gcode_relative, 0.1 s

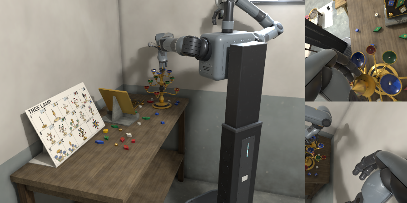R 422 -291 643, 0 1 -100, 99 16 1, 58, tips 17 10 123, 27 84 124, 6 84 124, -13 40 66. L 684 34 316, 36 -22 -91, 86 -31 42, 41, tips 16 -18 123, 26 -76 125, 6 -75 125, -13 -41 63. Base. Camera -1132 1182 810, 81 -48 -34, -51 -86 -2

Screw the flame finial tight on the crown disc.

T1 G91 G1 X0.0 Y0.0 Z0.0 A0.0 B0.0 C0.0 S57.3
T2 G91 G1 X-0.8 Y-0.2 Z3.1 A0.0 B0.0 C10.0 S41.9
